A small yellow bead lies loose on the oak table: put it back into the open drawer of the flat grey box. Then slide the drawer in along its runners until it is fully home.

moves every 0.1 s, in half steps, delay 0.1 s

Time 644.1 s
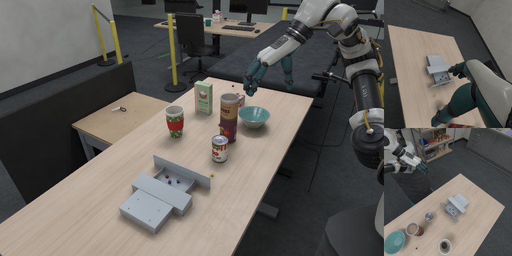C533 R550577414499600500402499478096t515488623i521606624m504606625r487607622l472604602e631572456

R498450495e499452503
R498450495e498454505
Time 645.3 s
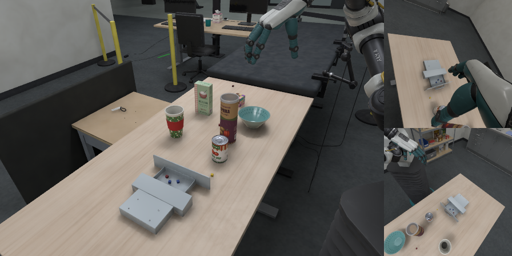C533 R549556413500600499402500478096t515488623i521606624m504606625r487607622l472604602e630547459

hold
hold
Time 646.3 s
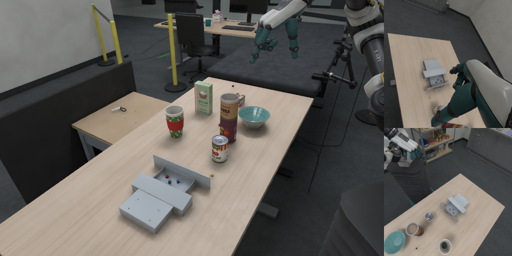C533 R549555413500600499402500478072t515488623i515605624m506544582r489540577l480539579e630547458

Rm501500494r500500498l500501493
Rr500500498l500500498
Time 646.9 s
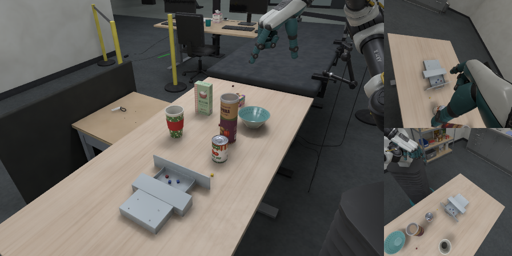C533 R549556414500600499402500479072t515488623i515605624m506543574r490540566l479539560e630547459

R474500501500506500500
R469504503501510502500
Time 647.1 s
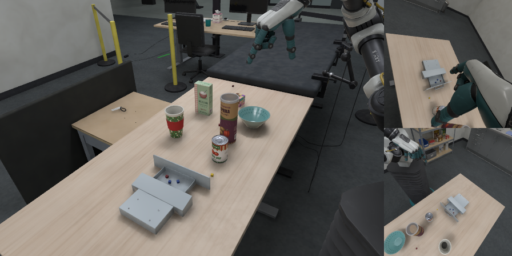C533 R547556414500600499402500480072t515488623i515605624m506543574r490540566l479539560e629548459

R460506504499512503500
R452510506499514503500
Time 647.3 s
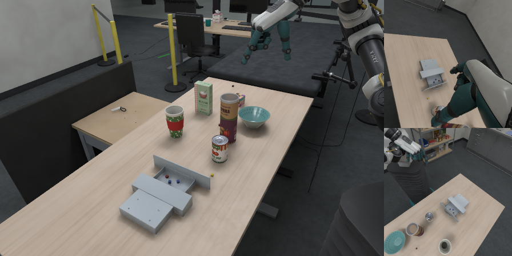C533 R544557415499600499401499484072t515488623i515605624m506543574r490540566l479539560e626548460

R447514508499516503500
R440516509497518503500
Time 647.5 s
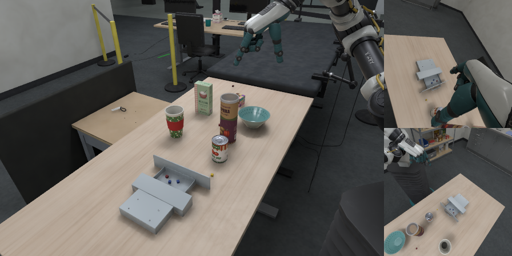C533 R539559416499600498401498489072t515488623i515605624m506543574r490540566l479539560e622550461

R436520509496520506500
R432526509494522507500
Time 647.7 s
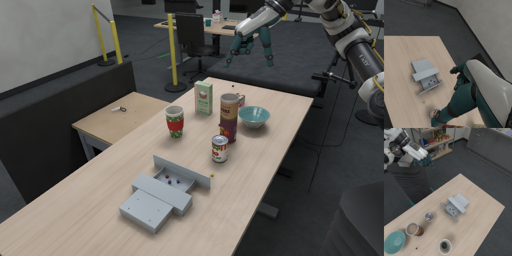C533 R533561418497600497400497496072t515488623i515605624m506543574r490540566l479539560e617553462

R427532508492526508500
R427536508491528509500
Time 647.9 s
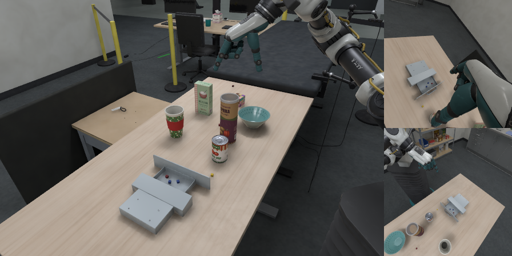C533 R525565419494600494400495505072t515488623i515605624m506543574r490540566l479539560e609558463

R427542508491530509500
R426548506489532509500
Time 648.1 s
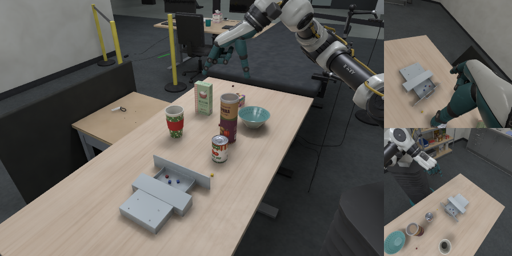C533 R518569420491599491401492515072t515488623i515605624m506543574r490540566l479539560e602565464

R429552508487536510500
R435558507485538511500e443590486
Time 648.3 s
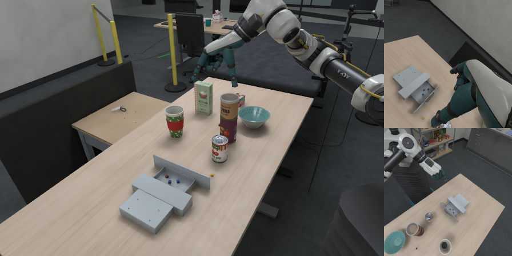C533 R510575422487598488404490527072t515488623i515605624m506543574r490540566l479539560e596571463

R439564510483540512500e443606479
R443572510483540512500e454606475
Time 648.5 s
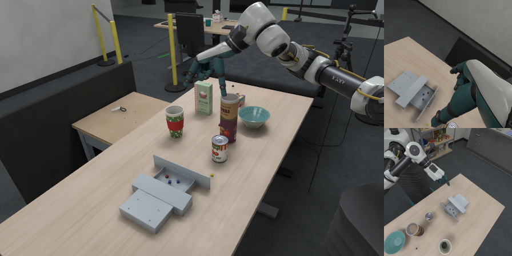C533 R503581423481597485410489541072t515488623i515605624m506543574r490540566l479539560e591579462

R452576510483542512500e468598473
R463578510483544512500e478598470
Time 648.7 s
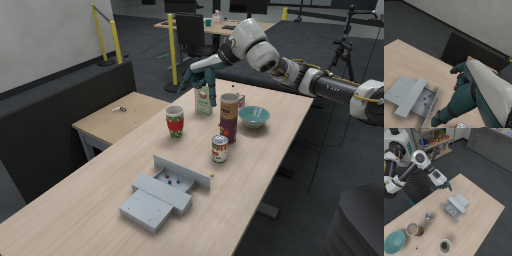C533 R497590424474595482417488555072t515488623i515605624m506543574r490540566l479539560e586590459

R474578511483544512500e488594464
R483582512485546511500
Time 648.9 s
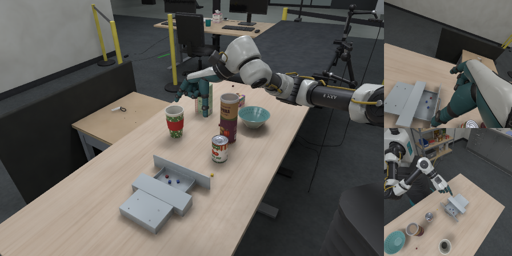C533 R493598426467592480427489568072t515488623i515605624m506543574r490540566l479539560e583600456

R492582512486546513500
R500582511486546513500
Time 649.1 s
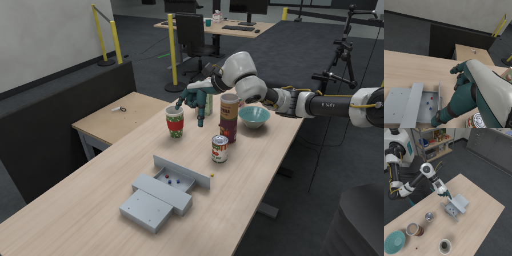C533 R492607427460590480440491580072t515488623i515605624m506543574r490540566l479539560e582611452

R510578513488544512500
R518576512489542509500
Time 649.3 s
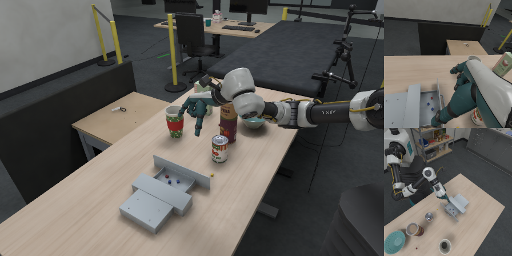C533 R492615429453587483455493589072t515488623i515605624m506543574r490540566l479539560e584620447

R525570511491540509500
R527564508491538510500
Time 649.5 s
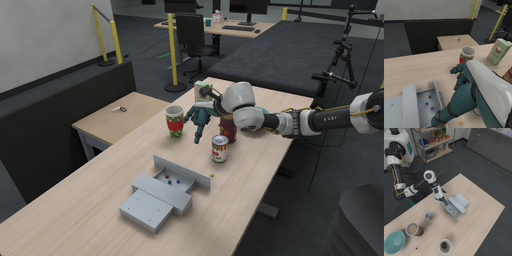C533 R493623431448584487468495595072t515488623i515605624m506543574r490540566l479539560e586628443

R531558506493536510500
R533552505495534509500
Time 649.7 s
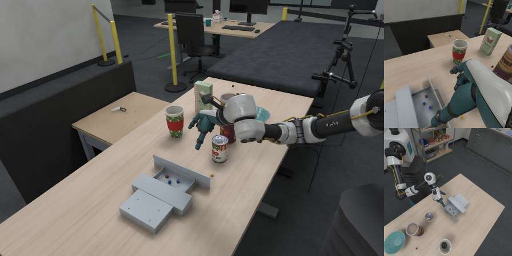C533 R496630432443582492482498598072t515488623i515605624m506543574r490540566l479539560e589635439

R533546505496530506500
R532538503498526505500
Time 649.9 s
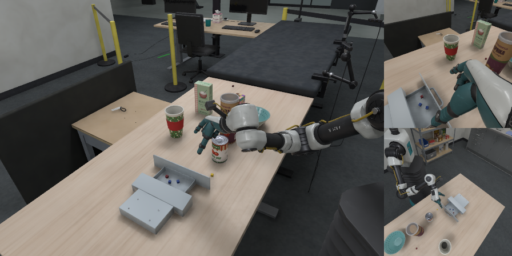C533 R500636433440580497494499600072t515488623i515605624m506543574r490540566l479539560e592640435

R529530502500522504500
R524524500500518504500
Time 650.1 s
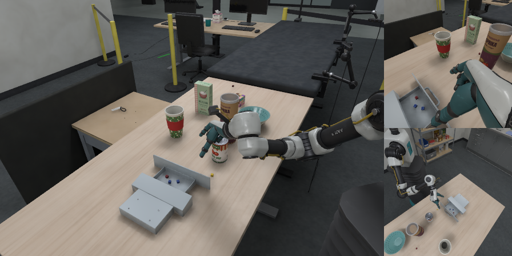C533 R503640434439579502503500600072t515488623i515605624m506543574r490540566l479539560e595644431

R520520500499514503500
R514512498499510503500
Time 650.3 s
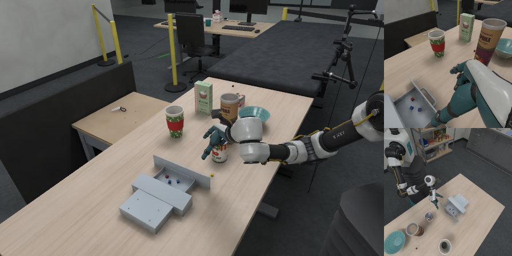C533 R505642434438578506509500600072t515488623i515605624m506543574r490540566l479539560e597646429

R508506499501506502500
hold
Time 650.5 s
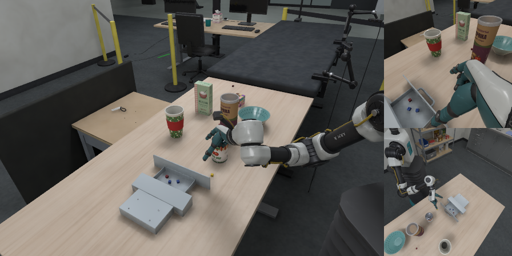C533 R506644435437577507512501599072t515488623i515605624m506543574r490540566l479539560e599648427

hold
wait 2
R500496496
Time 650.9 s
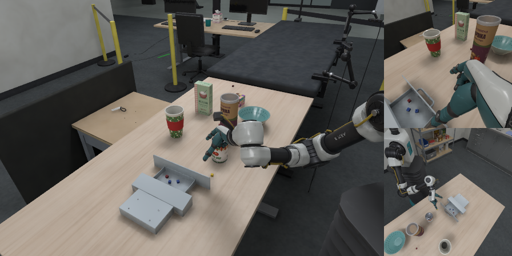C533 R506644435437577508513500599072t515488623i515605624m506543574r490540566l479539560e599648427

R501494493
hold
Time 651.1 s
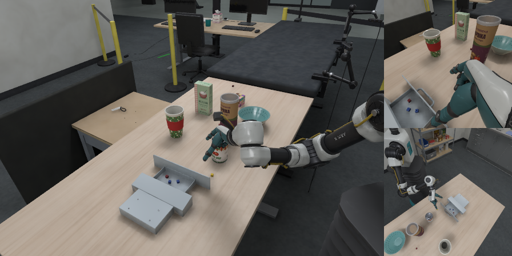C533 R507644435437577508513500599072t515488623i515605624m506543574r490540566l479539560e599648427

hold
hold
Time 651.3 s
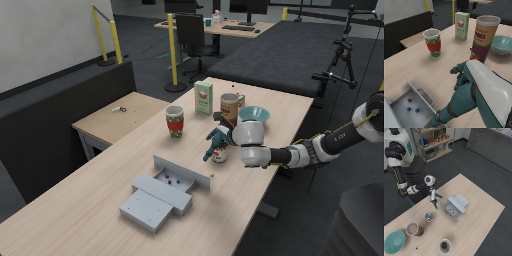C533 R507644434437577508513500599072t515488623i515605624m506543574r490540566l479539560e599648426

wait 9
R513510499t500509502i500490502
R527526501500502500500t500512502i500484502
R545546504501502502500t500511501i500484501
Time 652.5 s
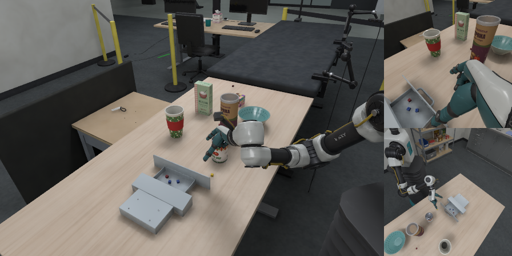C533 R507644434437577508513500599069t515489623i515604624m506543574r490540566l479539560e600648427

R559558504503502501500t500511500i500488500
R560562506t500509500i500489500
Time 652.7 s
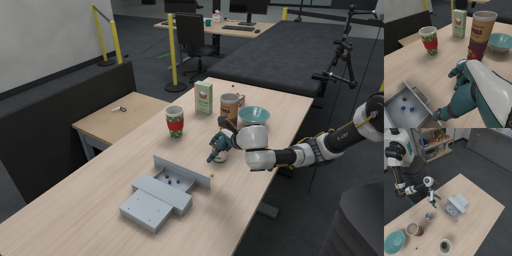C533 R512649435437577509513500599054t515499625i515591626m506543574r490540566l479539560e606648429

R548560505500500500500t500510500i500488500
R528562505t500510500i500488500
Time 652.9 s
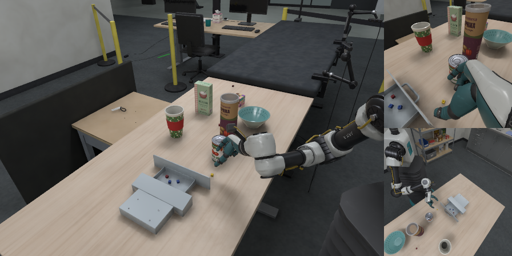C533 R518656436437577510514499599045t515504625i515585626m506543574r490540566l479539560e616647432

R511562504497498499500t500509500i500488500
R498548501t500509500i500495500
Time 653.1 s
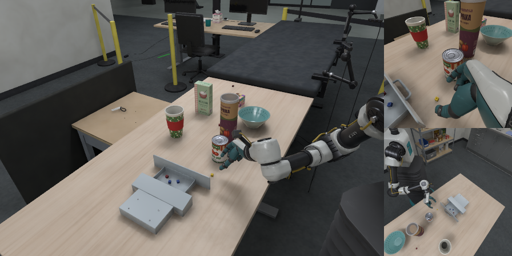C533 R522663437437577509514499599035t515510625i515577626m506543574r490540566l479539560e622646433

R493534499t500509500i500494500
R495516498t500509500
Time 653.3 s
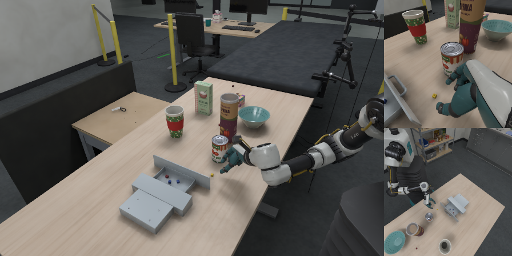C533 R522668437437577508513500599027t515515625i515571626m506543574r490540566l479539560e624647431

Rt500503499i500493499l500500499
Rt501517496i502481495m500500498r500500498l500501498
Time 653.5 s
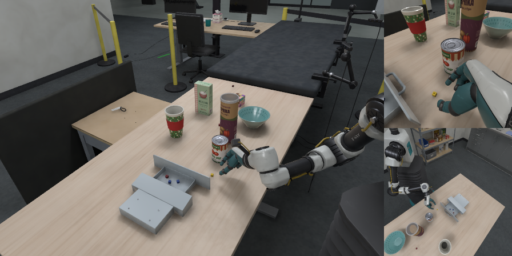C533 R521671437437577508513500599021t515521625i515569626m506543574r490540566l479539560e624648430

Rt500505499i500495499m500501500r500499500l500500499
R497498497t501514497i502491497m500500498r500500498l500500498
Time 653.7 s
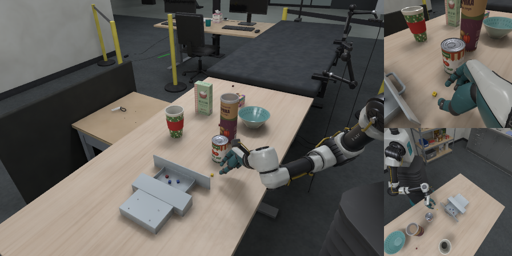C533 R521671437437577508513500599014t515524624i516563624m506543574r490540566l478539559e624648430

R487506499t499495502i498511503m500500501r500500501l500500501
R477514502
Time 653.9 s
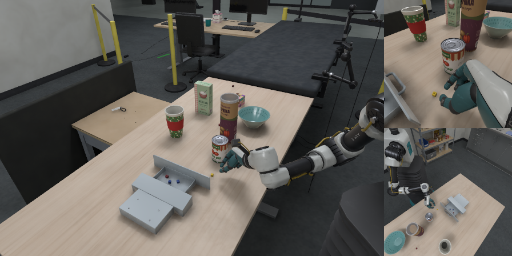C533 R521671437437577508513500599005t516531623i516558623m506544573r490540565l478539558e624648430

R470522502i498510502
R469528503
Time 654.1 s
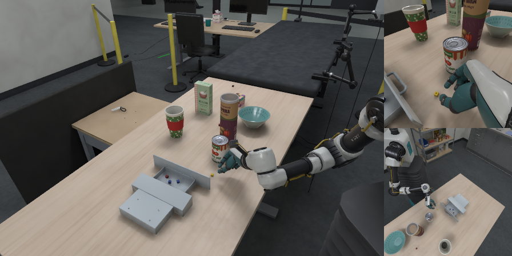C533 R519673438437577508513500599010t515529624i515564625m506544574r490540565l478539559e622649428

R475528502
R483520501
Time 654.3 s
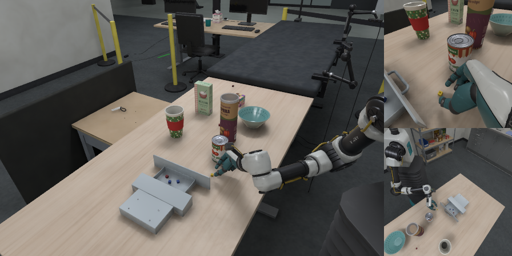C533 R516676438437577508513500599014t515526625i515567625m506544574r490540566l478539559e620651425

R488514499
R491510500t500507499i500496500
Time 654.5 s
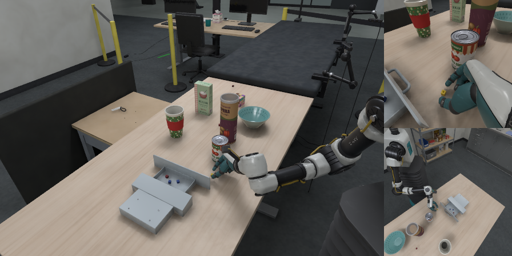C533 R513679439437577508513500599015t515526625i515567625m506544574r490540566l478539559e619652424

R496506500
R500504500t500506500i500496500
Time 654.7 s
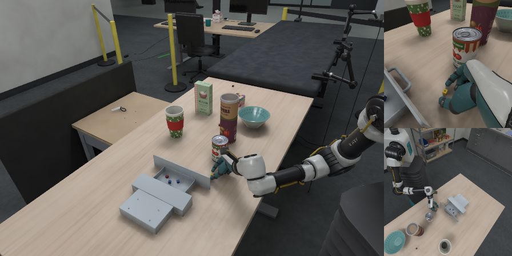C533 R512680439437577508513500599013t515527625i515567625m506544574r490540566l478539559e618653422

Rt500503500i500496500
Rt500503500i500496500
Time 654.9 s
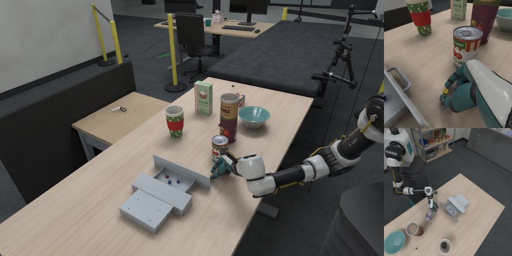C533 R512681439437577508513500599007t515532624i515564625m506543574r490540566l478539559e618653422

Rt500504500i501496500
Ri501495500
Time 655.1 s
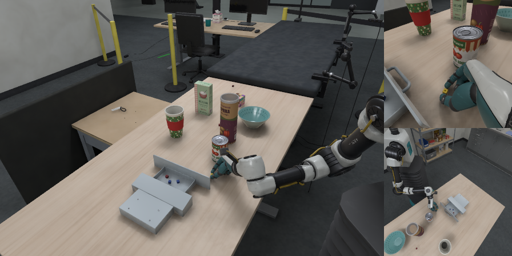C533 R512681439437577508513500599005t515533624i515562625m506543574r490540566l478539559e618653422

Rt499504500i500496500
Rt500501500i500499500
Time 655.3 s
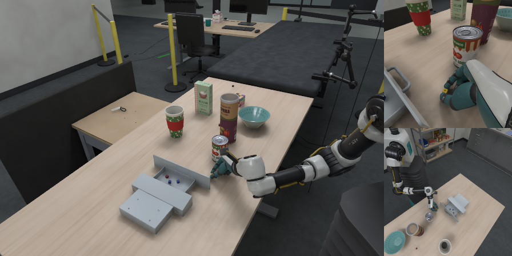C533 R512681439437577508513500599002t516535624i516560625m506543574r490540566l478539559e618653422

R501496497t500505498i501496498
R501494497t500509497i501492497m500500497r500500497l501500498
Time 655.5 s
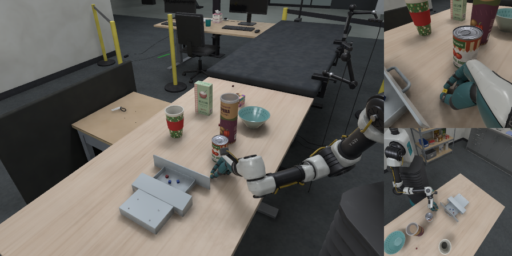C533 R513681439437577508513500599001t516535625i516559626m506543574r490540566l478539559e618653422

R503488497t500506498i501494498
R508482494t500504499i500496499m500500497r500500497l501500497
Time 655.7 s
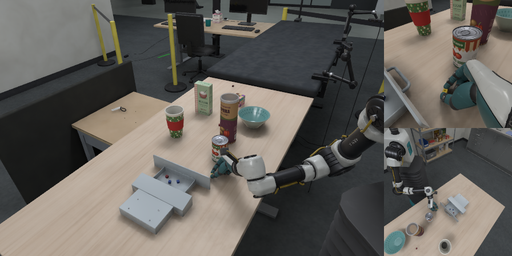C533 R513680439437577508513500599000t515536624i516558625m506544573r490540565l478539559e618653423

R518472492m500500497r500500497
R526464489m500500497l500500498
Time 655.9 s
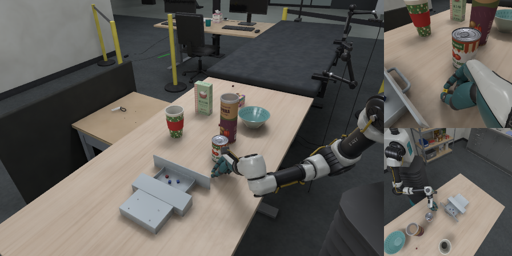C533 R513679439437577508513500599000t515536624i516558625m506544571r490540563l479539557e619653423

R526464490m500500497r500501498l500501498
R523474492
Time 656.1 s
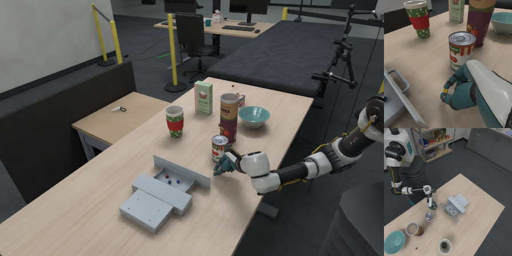C533 R516675438437577508513500599000t515536624i516559625m506544569r490540562l479539556e621651425

R513484494t501504499m500500498r500501498
Rl500500499
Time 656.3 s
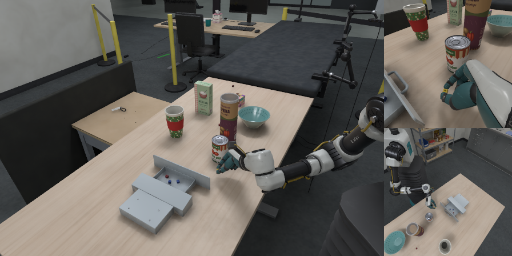C533 R519673437437577508513500599000t515536624i516559625m506544568r490541561l479540555e622650427

hold
hold
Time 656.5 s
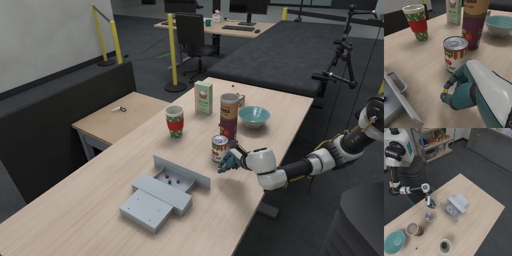C533 R519672437437577508513500599000t515536624i516559625m507544567r490541560l479540554e623650428

hold
R496480495501496497500
